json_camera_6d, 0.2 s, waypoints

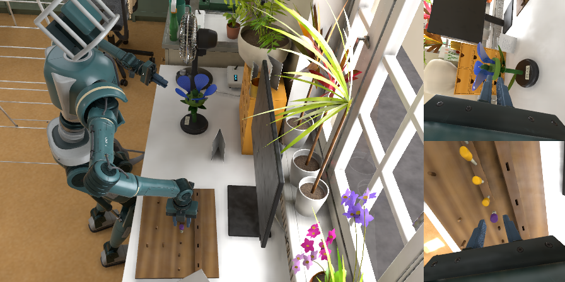R -114 311 1519, -6 70 71, 99 10 -1, 38. L -222 -270 1883, 83 54 -13, -26 59 77, 11. Base. Camera 2111, 6 -70 -71
{"right": {"position": [-0.114, 0.311, 1.519], "rotation": [0.081, -0.707, 0.702, 0.995, 0.100, -0.014], "gripper": 0.038}, "left": {"position": [-0.222, -0.270, 1.883], "rotation": [-0.491, 0.601, -0.630, -0.264, 0.586, 0.766], "gripper": 0.011}, "base": [0.000, 0.000, 0.000]}

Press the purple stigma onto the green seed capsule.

{"right": {"position": [-0.114, 0.314, 1.522], "rotation": [0.082, -0.707, 0.703, 0.995, 0.099, -0.016], "gripper": 0.038}, "left": {"position": [-0.222, -0.269, 1.883], "rotation": [-0.491, 0.601, -0.630, -0.264, 0.586, 0.766], "gripper": 0.011}, "base": [0.000, 0.000, 0.000]}
